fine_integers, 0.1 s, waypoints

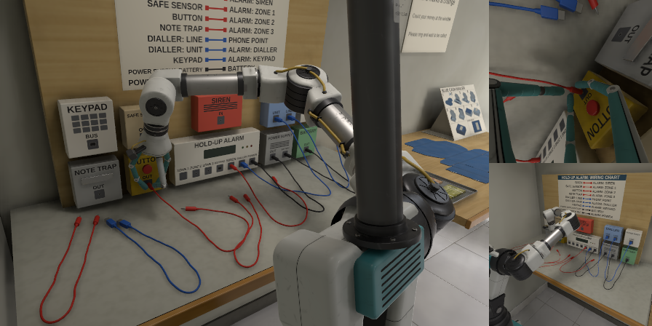R 723 -26 49, 33 -6 -94, 93 -17 33, 23, tips 0 -19 167, 15 9 200, -15 9 200. Base. Camera -79 362 495, 68 -63 -39, -66 -75 5
72297,-2580,4902,21973,18353,3161,2332,0,-1895,16730,1517,871,19962,-1548,867,19987,0,0,0

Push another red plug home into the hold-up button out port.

71363,-2607,4725,21516,18793,3331,2339,0,-1864,16748,1500,872,19964,-1546,928,20017,1,42,0
